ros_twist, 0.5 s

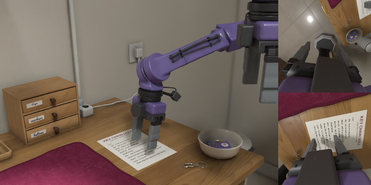R 690 -151 42, 13 11 -99, 65 -76 0, 60. L 469 90 289, 0 0 -100, 0 -100 0, 94. Camera 669 645 478, 4 -94 -34, -100 -4 -1

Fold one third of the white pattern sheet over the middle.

right_twist: {linear: {x: 0.002, y: 0.004, z: -0.049}, angular: {x: 0.00, y: 0.00, z: 0.00}}
right_gripper: {position: 0.060}
left_twist: {linear: {x: 0.000, y: 0.000, z: 0.000}, angular: {x: 0.00, y: 0.00, z: 0.00}}
left_gripper: {position: 0.094}
